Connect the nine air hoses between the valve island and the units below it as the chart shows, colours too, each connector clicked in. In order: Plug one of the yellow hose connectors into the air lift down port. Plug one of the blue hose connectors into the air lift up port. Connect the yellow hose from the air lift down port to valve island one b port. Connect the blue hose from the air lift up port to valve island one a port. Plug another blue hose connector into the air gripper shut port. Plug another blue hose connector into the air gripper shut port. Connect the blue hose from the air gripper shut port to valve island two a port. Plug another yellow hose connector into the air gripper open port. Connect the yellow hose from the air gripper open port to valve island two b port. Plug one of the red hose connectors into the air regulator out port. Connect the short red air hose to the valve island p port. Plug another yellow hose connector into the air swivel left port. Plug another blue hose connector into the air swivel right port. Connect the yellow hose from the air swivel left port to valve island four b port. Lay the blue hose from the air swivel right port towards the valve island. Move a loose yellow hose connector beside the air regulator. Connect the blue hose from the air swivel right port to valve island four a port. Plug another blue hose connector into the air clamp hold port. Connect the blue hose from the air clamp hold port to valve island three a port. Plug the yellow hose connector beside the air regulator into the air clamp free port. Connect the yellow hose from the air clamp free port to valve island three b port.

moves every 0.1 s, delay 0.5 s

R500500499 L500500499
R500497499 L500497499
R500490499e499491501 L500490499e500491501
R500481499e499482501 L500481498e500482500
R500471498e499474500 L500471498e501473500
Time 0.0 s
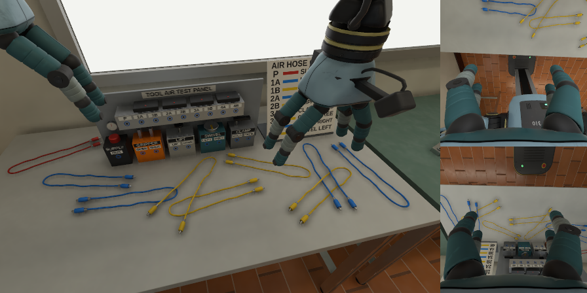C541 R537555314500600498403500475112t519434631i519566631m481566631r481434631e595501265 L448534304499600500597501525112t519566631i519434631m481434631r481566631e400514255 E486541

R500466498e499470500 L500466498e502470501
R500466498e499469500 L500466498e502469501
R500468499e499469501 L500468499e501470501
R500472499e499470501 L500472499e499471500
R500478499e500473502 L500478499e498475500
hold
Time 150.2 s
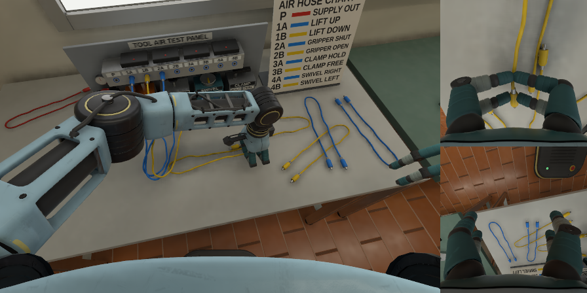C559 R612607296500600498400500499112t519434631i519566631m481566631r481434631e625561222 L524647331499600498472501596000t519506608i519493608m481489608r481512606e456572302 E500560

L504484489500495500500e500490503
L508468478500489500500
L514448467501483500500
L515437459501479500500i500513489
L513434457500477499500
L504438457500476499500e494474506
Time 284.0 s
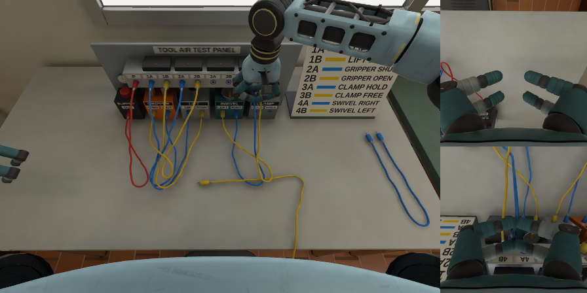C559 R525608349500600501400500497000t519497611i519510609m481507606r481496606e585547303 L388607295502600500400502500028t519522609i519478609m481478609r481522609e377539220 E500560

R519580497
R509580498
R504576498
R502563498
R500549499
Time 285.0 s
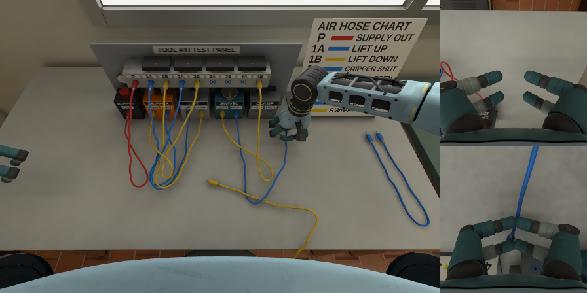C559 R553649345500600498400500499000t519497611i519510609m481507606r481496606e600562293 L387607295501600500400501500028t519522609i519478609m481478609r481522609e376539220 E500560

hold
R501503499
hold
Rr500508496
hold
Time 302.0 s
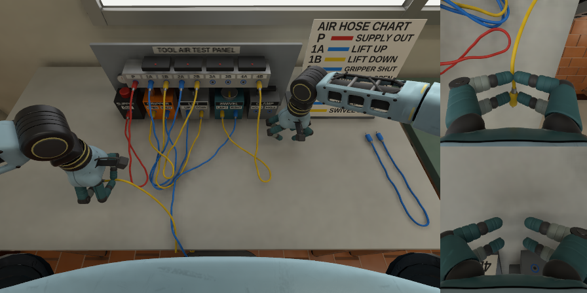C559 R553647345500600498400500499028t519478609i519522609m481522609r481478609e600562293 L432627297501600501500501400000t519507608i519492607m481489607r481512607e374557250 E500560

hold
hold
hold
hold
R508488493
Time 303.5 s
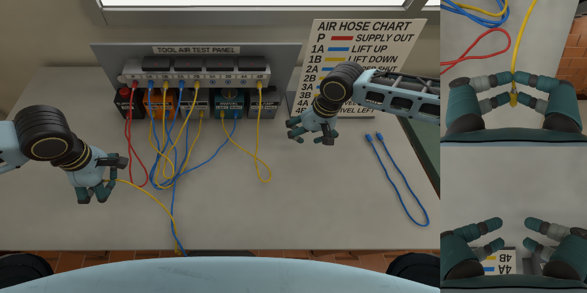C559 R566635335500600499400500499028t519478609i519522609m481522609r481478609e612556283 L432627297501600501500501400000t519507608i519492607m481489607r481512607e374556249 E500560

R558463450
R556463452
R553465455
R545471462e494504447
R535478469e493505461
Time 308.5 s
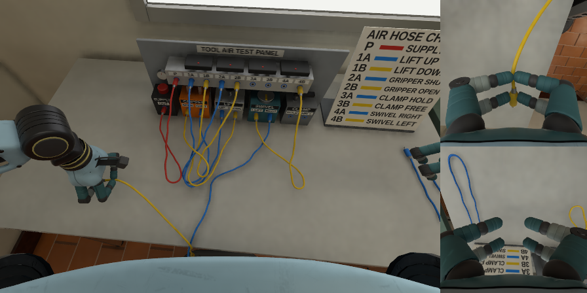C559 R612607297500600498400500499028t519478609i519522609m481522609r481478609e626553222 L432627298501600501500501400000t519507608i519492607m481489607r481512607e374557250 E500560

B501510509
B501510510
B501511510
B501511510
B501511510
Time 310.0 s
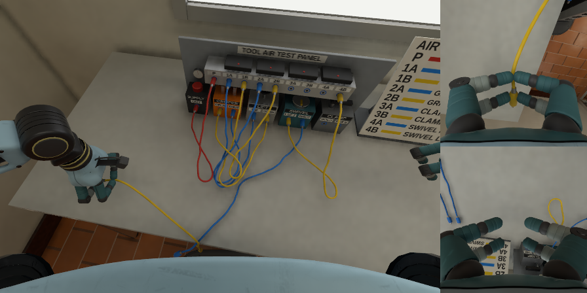C559 R612607297500600498400500499028t519478609i519522609m481522609r481478609e626553222 L432627298501600501500501400000t519507608i519492607m481489607r481512607e375557251 E500560

hold
B500501501
B500503503
B501505505
B501507506
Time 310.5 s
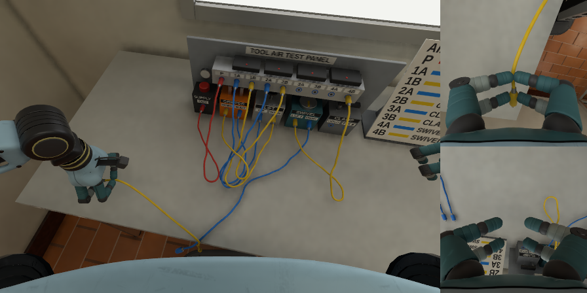C559 R612607297500600498400500499028t519478609i519522609m481522609r481478609e626553222 L432627298501600501500501400000t519507608i519492607m481489607r481512607e374557250 E500560

B501508507
B500509508
B501509509
B501510509
B501511509
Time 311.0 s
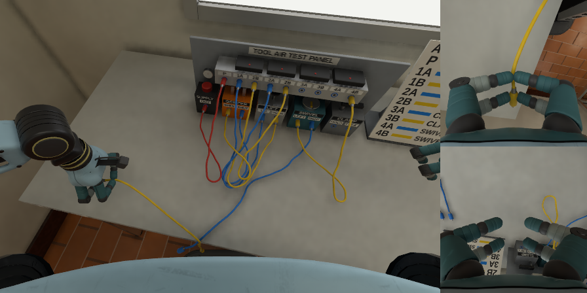C559 R612607297500600498400500499028t519478609i519522609m481522609r481478609e626553222 L432627298501600501500501400000t519507608i519492607m481489607r481512607e374557251 E500560

B500511509
B501511510
B501510510
B501510509
B500509508
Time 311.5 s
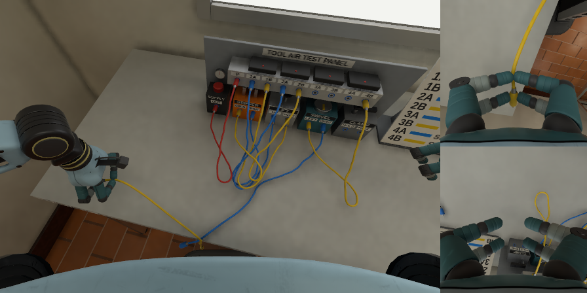C559 R612607297500600498400500499028t519478609i519522609m481522609r481478609e627553222 L432627298501600501500501400000t519507608i519492607m481489607r481512607e375557251 E500560

B501508507
B501506506
B500505504
B500504503
hold
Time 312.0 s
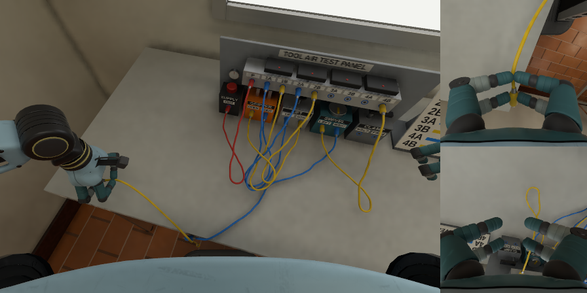C559 R612607297500600498400500499028t519478609i519522609m481522609r481478609e627553222 L432627298501600501500501400000t519507608i519492607m481489607r481512607e375557250 E500560

B500501502
B500502503
B500503503
hold
hold
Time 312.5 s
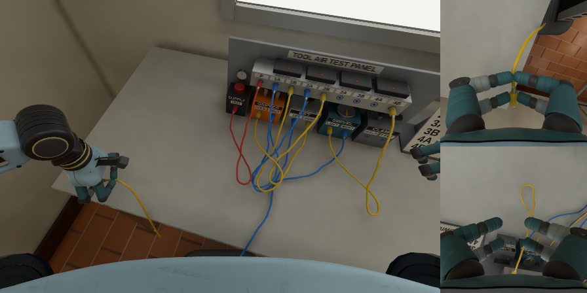C559 R612607297500600498400500499028t519478609i519522609m481522609r481478609e626553222 L432627298501600501500501400000t519507608i519492607m481489607r481512607e374557250 E500560

hold
hold
hold
hold
hold
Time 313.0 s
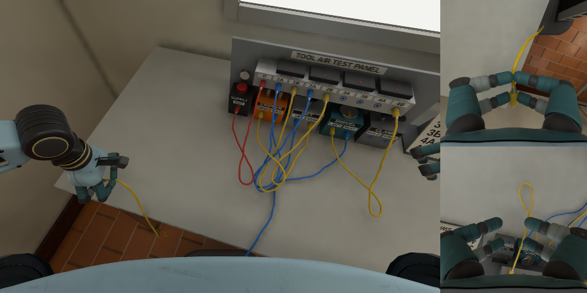C559 R613607297500600498400500499028t519478609i519522609m481522609r481478609e626553222 L432627298501600501500501400000t519507608i519492607m481489607r481512607e374557250 E500560

hold
L502487509500506500500
L505473521500512501500
L507456536500519502500
L509445546500524502500
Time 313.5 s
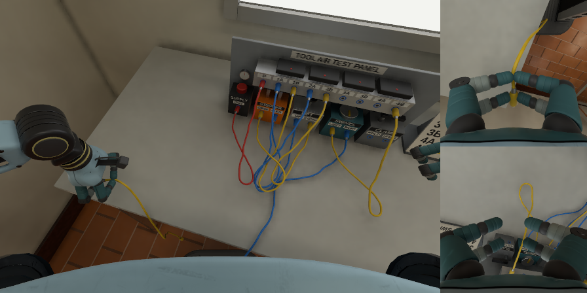C559 R612607297500600498400500499028t519478609i519522609m481522609r481478609e626553222 L432627298501600501500501400000t519507608i519492607m481489607r481512607e374557250 E500560

L511439553501527502500
L511436555501529502500
L511435555501529503500
L510435554502530503500e527486552
L509434554502530503500e527469548
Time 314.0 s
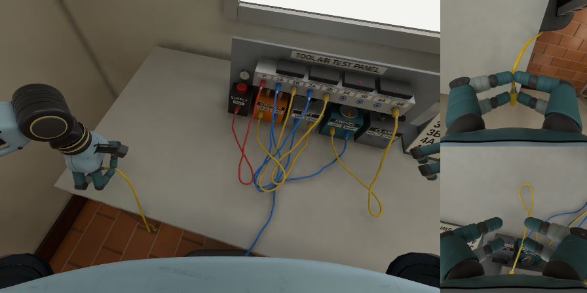C559 R612607297500600498400500499028t519478609i519522609m481522609r481478609e626553222 L433619305500600501488501401000t519507608i519492607m481489607r481512607e375558254 E500560

Re501498501 L509434554502530503500e527453542
L508432553503529503500e529443537
Re500501501 L507430550505528504500e529438528
L502425542509526507500e525437516
L498422532514524510500e520440505
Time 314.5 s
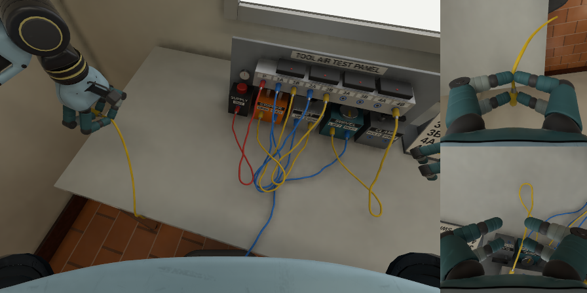C559 R612607296500600498400500499028t519478609i519522609m481522609r481478609e626553222 L436595326498600502452501412000t519507608i519492607m481489607r481512607e383560273 E500560

L494418524518523512500e515446497
L492415519520522512500e512455493
L490415516521521511500r500487490e509463491
L489416514521520510500t500492494e507469490
L490420513521520509500
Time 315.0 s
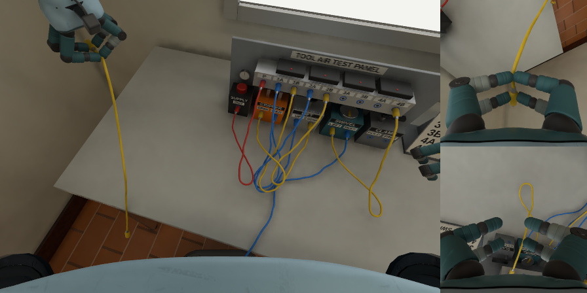C559 R612607296500600498400500499028t519478609i519522609m481522609r481478609e626552221 L439569345494600508423501436000t519507608i519492607m481489607r481512607e394541287 E500560

L491424513520519508500
L492434511518516506500
L493446508515513505500
L495465505510508503500m500513490
hold
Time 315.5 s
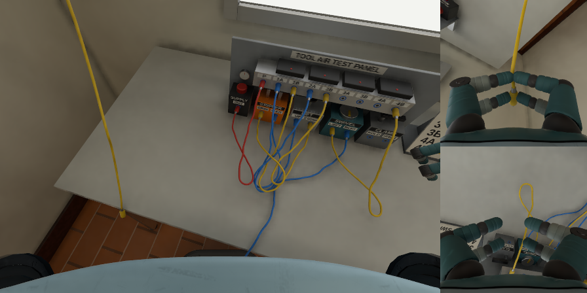C559 R612607296500600498400500499028t519478609i519522609m481522609r481478609e626553222 L436537354487593536408502461000t519506607i519493607m481489607r481512607e398523285 E500560

Lt500492494i500512491
hold
L499499499501500500500
hold
hold
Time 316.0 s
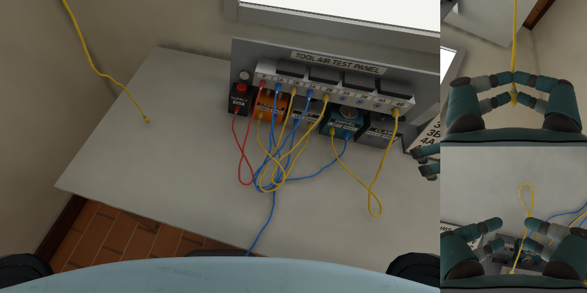C559 R612607296500600498400500499028t519478609i519522609m481522609r481478609e626553222 L433516358489583555402501480000t519506607i519493607m481489607r481512607e400517282 E500560

hold
hold
hold
hold
hold
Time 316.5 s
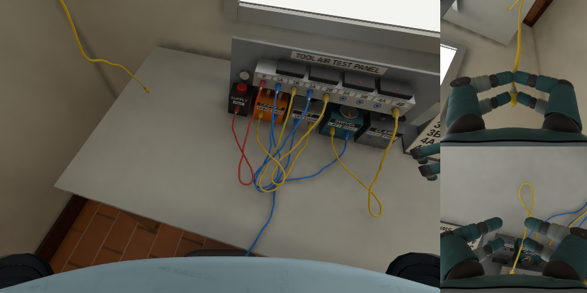C559 R612607296500600498400500499028t519478609i519522609m481522609r481478609e626553222 L433514359489582557402501480000t519506608i519493607m481489607r481512607e400516282 E500560

hold
hold
hold
hold
hold
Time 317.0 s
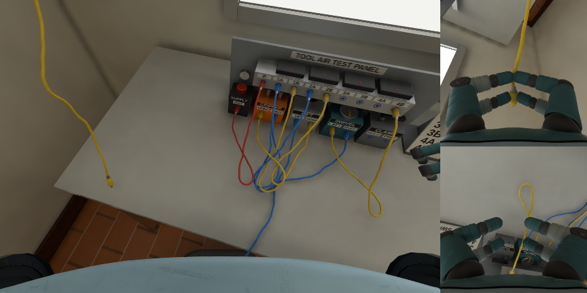C559 R612607296500600498400500499028t519478609i519522609m481522609r481478609e626553222 L433514359489582557402501480000t519506608i519493607m481489607r481512607e400516282 E500560

hold
L505513498497502499500
L510527498493503498500
L518545498488505498500e500512508
L523557498484506497500e502515511
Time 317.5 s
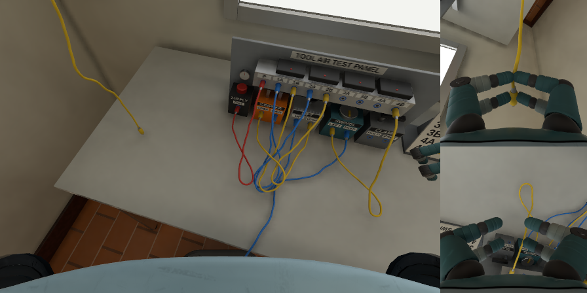C559 R612607296500600498400500499028t519478609i519522609m481522609r481478609e626553222 L433514359489582557402501480000t519506608i519493607m481489607r481512607e400516282 E500560

L526565498481508497500e504517514
L527569498480508497500
L528570499480508497500t500492494i500511492m500512492r500488492
L528571499480508498500t500494495i500508494m500509494r500491494
L530571499480508498500t500496498i500505497m500506497r500493497
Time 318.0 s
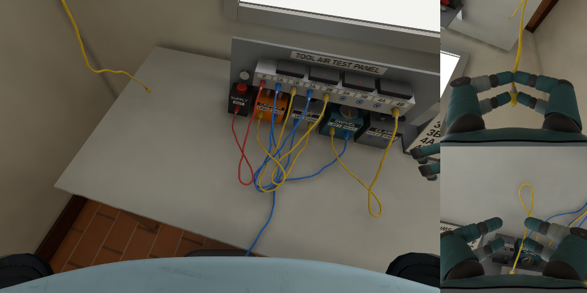C559 R612607296500600498400500499028t519478609i519522609m481522609r481478609e626553222 L437523359492586551401501483000t519506608i519493607m481489607r481511607e400518283 E500560

L530571498480508499500t500498499i500502499m500503499r500496498e518523521
L530568497481508499500r500497498e520522520
L528562496483507499500
L523552496486506499500t500497498i500503498r500495497
L517541496489505500500i500504498m500505497
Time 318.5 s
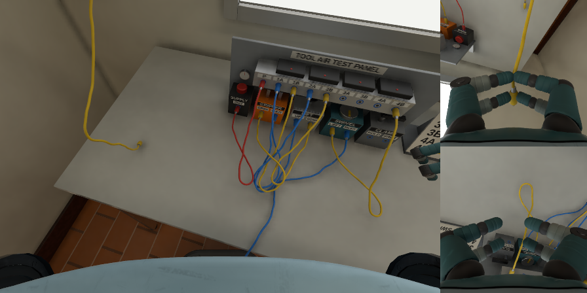C559 R612607296500600498400500499028t519478609i519522609m481522609r481478609e626553222 L448550358499596528400501493000t519506608i519493607m481489608r481512608e402526289 E500560

L510526497493503500500t500496497i500505497m500506496r500494496
L505514498496502500500r500493496
Lt500495497i500506496m500507495r500493495
Lt500496497i500505497m500506496r500494496
L499500498t500498499i500503499m500503498r500496498
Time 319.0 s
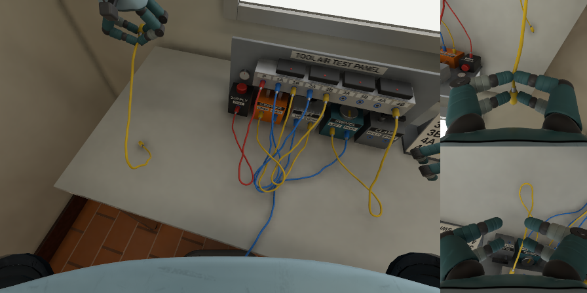C559 R612607296500600498400500499028t519478609i519522609m481522609r481478609e626553221 L458574357501600505400501502000t519507609i519492608m481488609r481512609e409534297 E500560

hold
hold
Lt500497498i500503498m500504498
hold
hold
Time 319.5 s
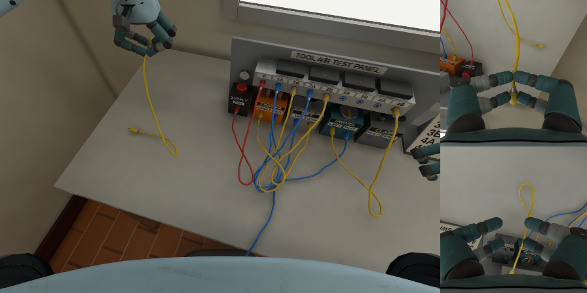C559 R612607296500600498400500499028t519478609i519522609m481522609r481478609e626553221 L461579357501600500400501505000t519506609i519492608m481488608r481512609e412537299 E500560

hold
hold
hold
hold
hold
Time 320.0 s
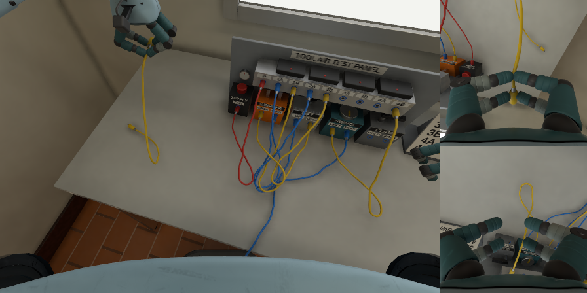C559 R612607296500600498400500499028t519478609i519522609m481522609r481478609e626553221 L461579357501600500400501505000t519507609i519492608m481488608r481512609e412537299 E500560

hold
hold
hold
hold
hold
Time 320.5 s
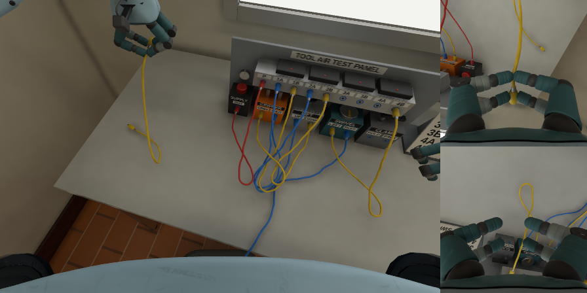C559 R612607296500600498400500499028t519478609i519522609m481522609r481478609e626553221 L461579357501600500400501505000t519506609i519492608m481488608r481512609e412537299 E500560

hold
hold
hold
L505516501500502500500
L512535503500504500500
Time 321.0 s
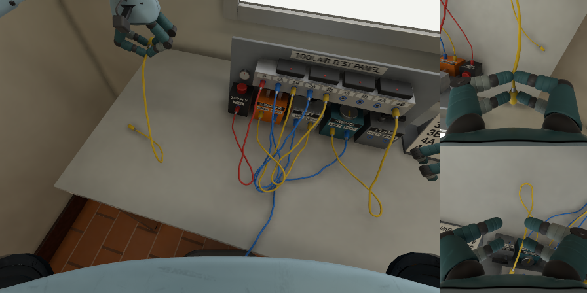C559 R612607296500600498400500499028t519478609i519522609m481522609r481478609e626553221 L461579357501600500400501505000t519506609i519492608m481488608r481512609e412537299 E500560

L521556504500507500500
L527569505500508500500e519527511
L532577505501509499500e522530511
L534581506501509499500
L533584506501509499500
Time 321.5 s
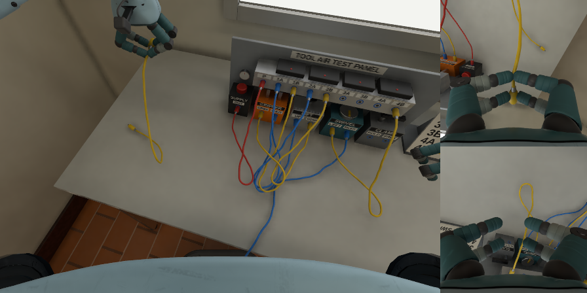C559 R612607296500600498400500499028t519478609i519522609m481522609r481478609e626553222 L461581357501600499400501505000t519506609i519492608m481488608r481512609e412537299 E500560

L531586505501508500500
L524588505501507500500
L519586504e536541500
L511583502501504499500e533539497
L506576500
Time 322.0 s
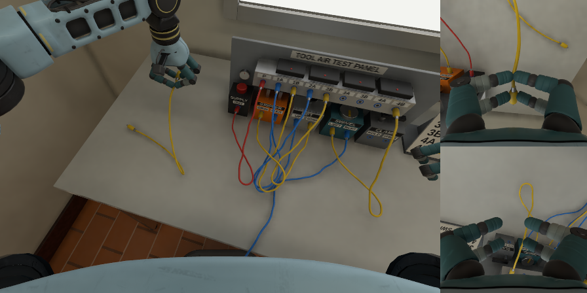C559 R612607296500600498400500499028t519478609i519522609m481522609r481478609e626553221 L472608359501600499401501516000t519506609i519492608m481488609r481512609e419547303 E500560

L503562498
L501547497
L499529498502500500500
hold
hold
